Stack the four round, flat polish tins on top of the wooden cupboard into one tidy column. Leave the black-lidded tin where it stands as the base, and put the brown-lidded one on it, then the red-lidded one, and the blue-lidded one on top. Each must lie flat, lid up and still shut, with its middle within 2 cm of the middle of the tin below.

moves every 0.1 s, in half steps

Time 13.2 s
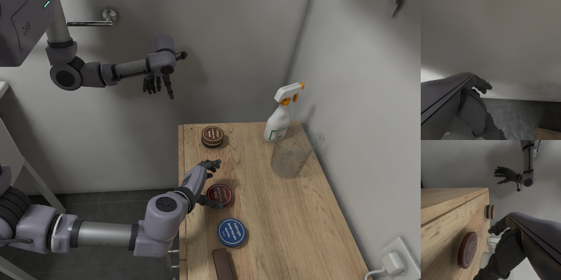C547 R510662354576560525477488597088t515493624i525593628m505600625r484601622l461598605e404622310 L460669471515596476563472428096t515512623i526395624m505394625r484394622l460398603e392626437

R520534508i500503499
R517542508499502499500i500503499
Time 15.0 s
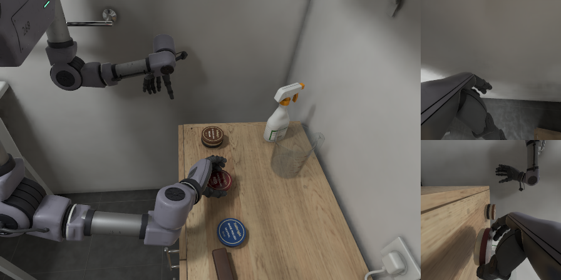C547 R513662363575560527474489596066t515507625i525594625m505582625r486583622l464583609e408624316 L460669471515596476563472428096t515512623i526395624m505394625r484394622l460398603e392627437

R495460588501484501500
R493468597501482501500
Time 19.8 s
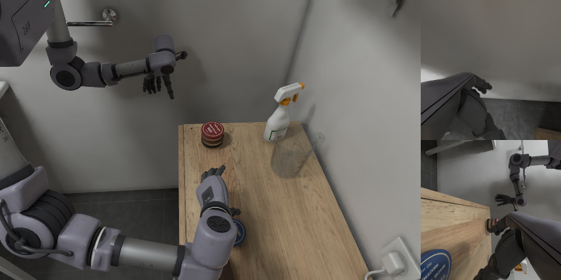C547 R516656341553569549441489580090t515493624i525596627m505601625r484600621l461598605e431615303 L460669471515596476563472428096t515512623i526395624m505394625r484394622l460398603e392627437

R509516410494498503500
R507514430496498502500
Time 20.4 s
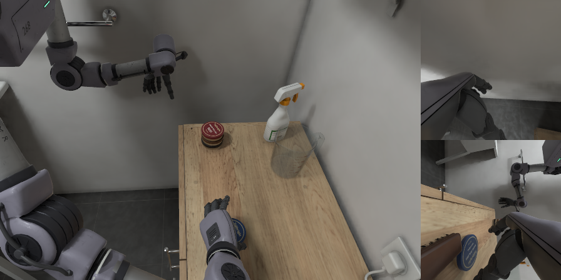C547 R518660324550572548440489579090t515493624i525596627m505601625r484600621l461598605e437609297 L460669471515596476563472428096t515512623i526395624m505394625r484394622l460398603e392627437

hold
hold
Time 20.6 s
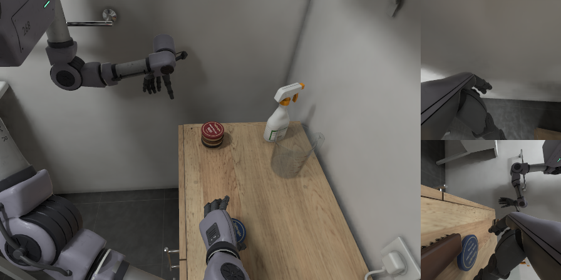C547 R518660324550572548440489579090t515493624i525596627m505601625r484600621l461598605e437609297 L460669471515596476563472428096t515512623i526395624m505394625r484394622l460398603e392627437

R507512507
R515526514500498500500
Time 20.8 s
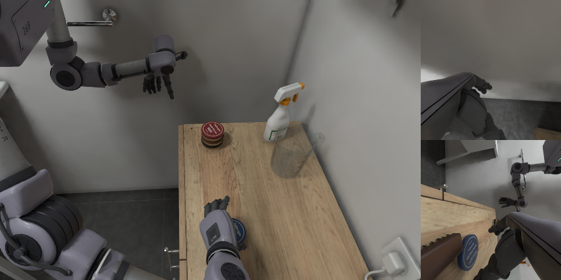C547 R518661324550572548440489579090t515493624i525596627m505601625r484600621l461598605e438609298 L460669471515596476563472428096t515512623i526395624m505394625r484394622l460398603e392626437

R518536516
R516542515
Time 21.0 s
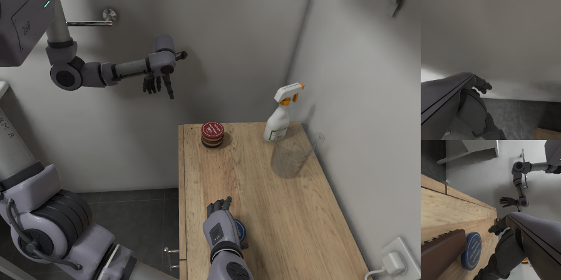C547 R519663325550572548439489579090t515493624i525596627m505601625r484600621l461598605e441609301 L460669471515596476563472428096t515512623i526395624m505394625r484394622l460398603e392626437

R509540511497500500500
R505532507t500502500i501506498m500498500r500497500l499503499
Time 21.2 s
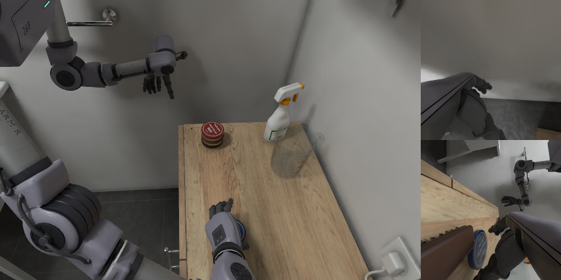C547 R521669327550572548439489579090t515493624i525596627m505601625r484600621l461598605e444609303 L460669471515596476563472428096t515512623i526395624m505394625r484394622l460398603e392626437

R501524501t500506500i500503498m500495500r501493500l500500501
R503516500t500509500i500499498m500492500r501491501l501496502
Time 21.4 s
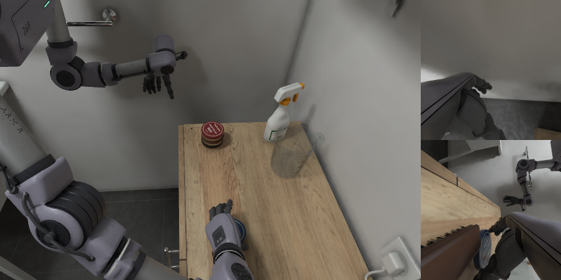C547 R521672327550572548439490579087t515496624i525597627m505599625r485597621l461599605e446608304 L460669471515596476563472428096t515512623i526395624m505394625r484394622l460398603e392626437

R500508500t500510500i500495498m500490500r501490500l502493503
Rt500510500m500489500r501494500l501494503
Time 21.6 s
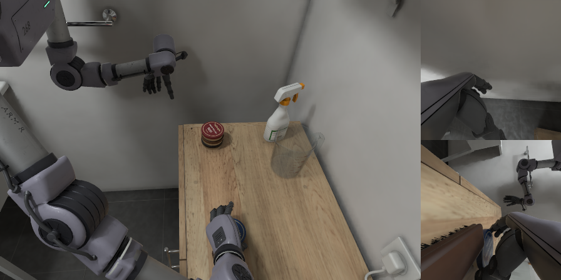C547 R521673327550572548439490579076t515502624i525593626m505592625r485590622l462595607e446608304 L460669471515596476563472428096t515512623i526395624m505394625r484394622l460398603e392626437

Rt500505500i500495499m500495500r500495500l501493503
Rt500499500i500502500m500495500r500496500l502492502
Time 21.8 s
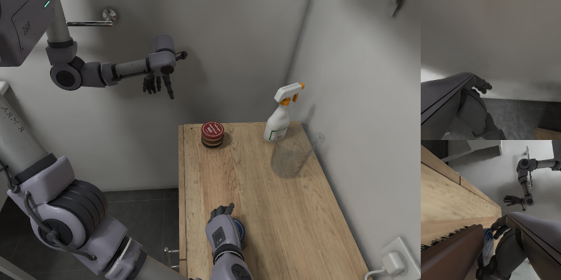C547 R521673327550572548439490579071t515504624i525593625m505587625r486587621l463591608e446608304 L460669471515596476563472428096t515512623i526395624m505394625r484394622l460398603e392627437

Rt500503500i500496501m500500499l502493501
Rt501510500i499493501m500499500l501496500
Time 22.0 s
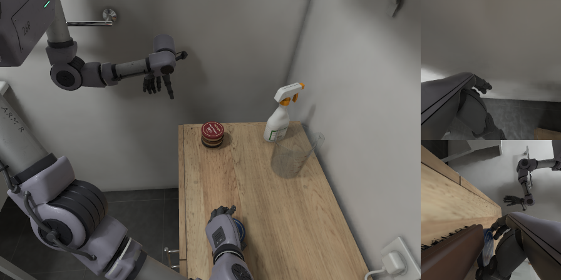C547 R521673327550572548439490579071t515503624i525594625m505586625r486585621l464583611e446608304 L460669471515596476563472428096t515512623i526395624m505394625r484394622l460398603e392627437

R500496500t501516500i499490501m500498500l500501499
R500482503t501516500m500497500l499503498
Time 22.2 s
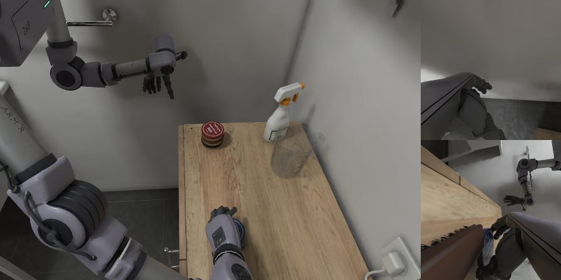C547 R521672327550572548439490579069t515505624i525593625m505587625r486584621l465580611e446608304 L460669471515596476563472428096t515512623i526395624m505394625r484394622l460398603e392627437

R500464508i499490501m500495500r500499500l499503498
R496448531l499503498
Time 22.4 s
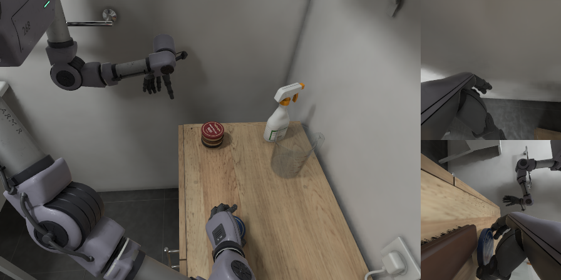C547 R521669328550572548439490579069t515506625i525593626m505587625r486584621l465580611e444609303 L460669471515596476563472428096t515512623i526395624m505394625r484394622l460398603e392627437

R492440556i499489500l499503498
R488446581503502500500i499490500m500495499l499503498
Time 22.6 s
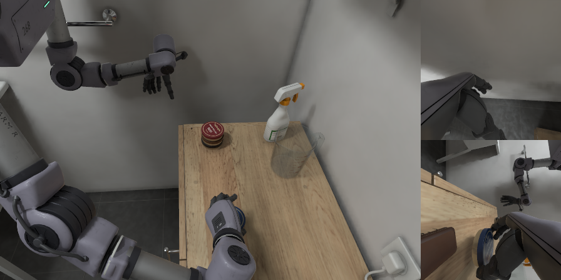C547 R520662334550573547439491579069t515506625i525593626m505586626r486583621l465580611e439611303 L460669471515596476563472428096t515512623i526395624m505394625r484394622l460398603e392627437

R486456598
R485464608503502500500
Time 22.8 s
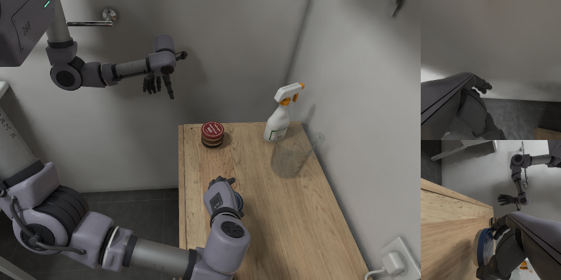C547 R519659341550572547440490579069t515506625i525592625m505586626r486583621l465580611e435615306 L460669471515596476563472428096t515512623i526395624m505394625r484394622l460398603e392627437

R486470610500502500500
R487474608500502500500
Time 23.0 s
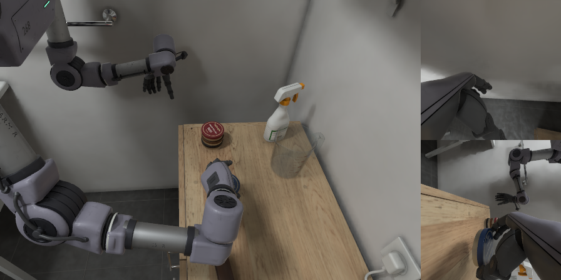C547 R517654356551573546441490580069t515506625i525592625m505586625r486583621l465580611e433618311 L460669471515596476563472428096t515512623i526395624m505394625r484394622l460398603e392627437

R485476608503502500500
R483480612503502500500
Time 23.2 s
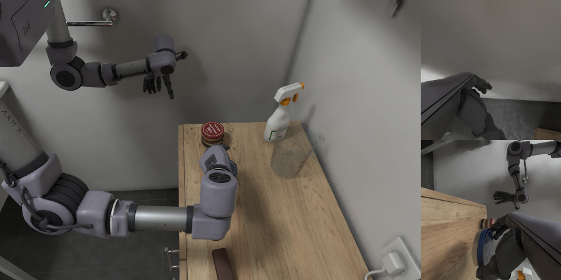C547 R516652364551573546442490581069t515506625i525593625m505586625r486583621l465580611e431620318 L460669471515596476563472428096t515512623i526395624m505394625r484394622l460398603e392626437

R483482612503502500500
R486484612503502500500
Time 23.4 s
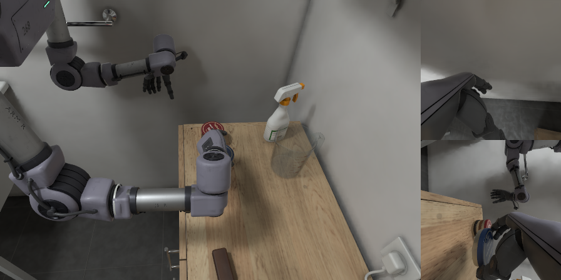C547 R514651376552572546442490581069t515506625i525593625m505586625r486583621l465580611e430623326 L460669471515596476563472428096t515512623i526395624m505394625r484394622l460398603e392626437

R486488610500502500500
R486492601500502500500
